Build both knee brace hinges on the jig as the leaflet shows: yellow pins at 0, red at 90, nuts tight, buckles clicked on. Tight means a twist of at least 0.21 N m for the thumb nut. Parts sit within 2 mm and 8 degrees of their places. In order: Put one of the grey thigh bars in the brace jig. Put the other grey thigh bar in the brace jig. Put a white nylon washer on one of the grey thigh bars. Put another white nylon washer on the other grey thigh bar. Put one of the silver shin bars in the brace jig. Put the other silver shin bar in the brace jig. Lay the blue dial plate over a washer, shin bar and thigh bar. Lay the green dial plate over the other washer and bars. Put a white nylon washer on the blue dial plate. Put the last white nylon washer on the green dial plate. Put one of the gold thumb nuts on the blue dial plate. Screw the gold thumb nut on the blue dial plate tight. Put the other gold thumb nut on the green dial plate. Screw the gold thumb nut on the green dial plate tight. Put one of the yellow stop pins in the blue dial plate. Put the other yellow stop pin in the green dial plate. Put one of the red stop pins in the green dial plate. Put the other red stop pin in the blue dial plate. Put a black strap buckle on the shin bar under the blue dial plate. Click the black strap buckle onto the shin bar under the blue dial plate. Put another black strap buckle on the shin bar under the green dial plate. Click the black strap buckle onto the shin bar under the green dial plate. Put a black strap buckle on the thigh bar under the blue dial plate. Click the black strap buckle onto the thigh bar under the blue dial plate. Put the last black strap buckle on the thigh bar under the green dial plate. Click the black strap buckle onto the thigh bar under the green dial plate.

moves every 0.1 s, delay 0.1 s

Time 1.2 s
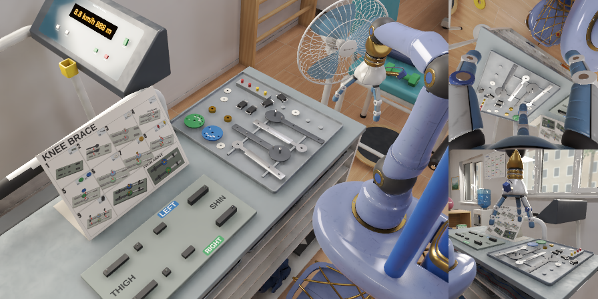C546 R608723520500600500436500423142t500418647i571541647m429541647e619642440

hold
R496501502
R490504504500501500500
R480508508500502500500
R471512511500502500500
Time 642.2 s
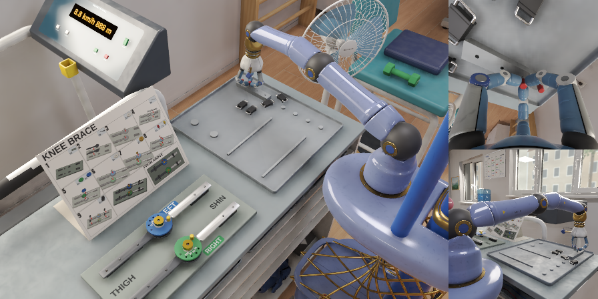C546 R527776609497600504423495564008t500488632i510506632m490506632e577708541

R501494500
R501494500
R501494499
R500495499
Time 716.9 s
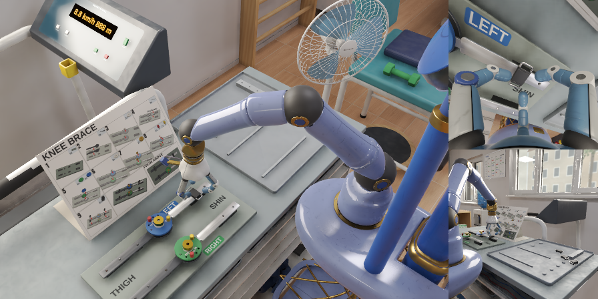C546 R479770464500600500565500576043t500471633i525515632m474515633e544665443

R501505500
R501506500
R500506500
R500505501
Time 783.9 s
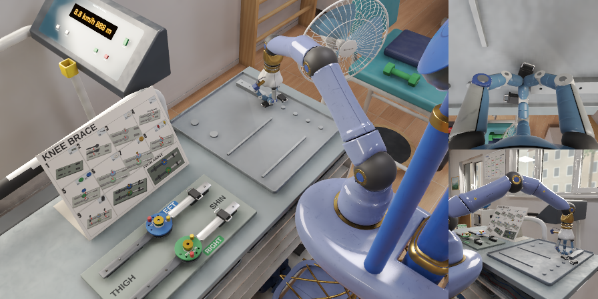C546 R544778584499600500469500595003t500490633i508505633m492505633e569684513

R500505499
R500505500
R500505500
R500504500
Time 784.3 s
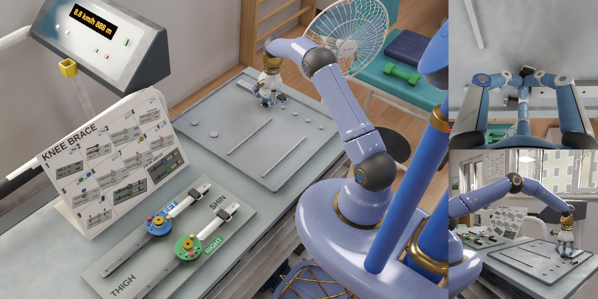C546 R544780584499600500469500595003t500490633i508505633m492505633e568685513

R500503500
R500500500
hold
hold
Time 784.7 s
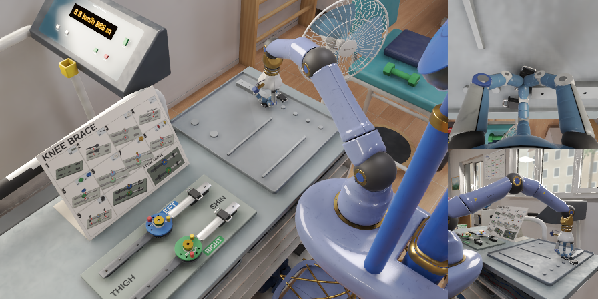C546 R544780584499600500469500595003t500490633i508505633m492505632e568685513

hold
Rm499500500
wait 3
R500501500
hold
hold
R499501499
R497501497m500500501
R495501495
R494501493
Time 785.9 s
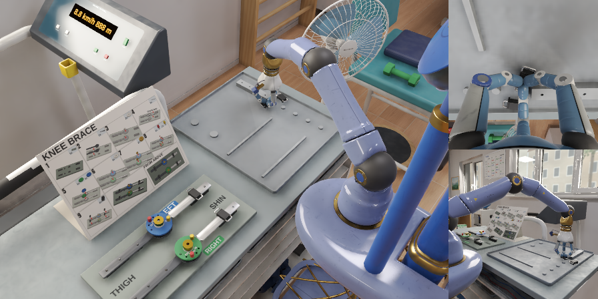C546 R544780583499600500469500595003t500490632i508505632m491505632e568685513

R494502493
R493502492m501500500
R493501492
R493501493
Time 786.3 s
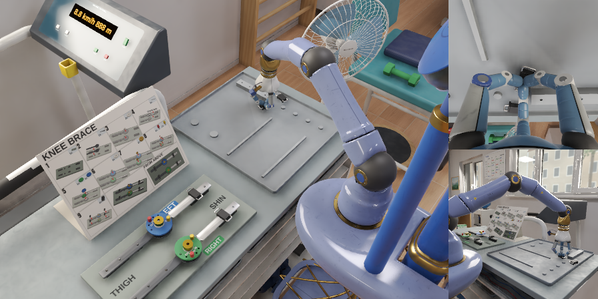C546 R541780580499600500469500595003t500490632i508505632m492505632e567684511

R493501493
R493501492
R493501492m500500501
R494501493
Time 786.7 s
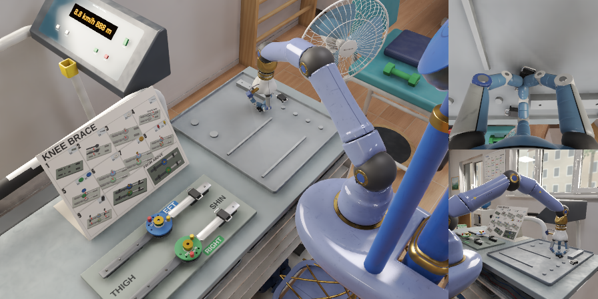C546 R538780577499600500469500595003t500490632i508505632m492505632e565682510

R494502493t500500501m499500501
R493501493
R493501493
R494502494
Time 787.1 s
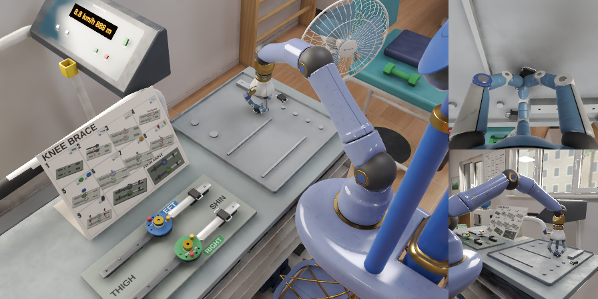C546 R536780574499600500469500595003t500491633i508505633m492505633e564681508

R495501495
R496501496
hold
hold
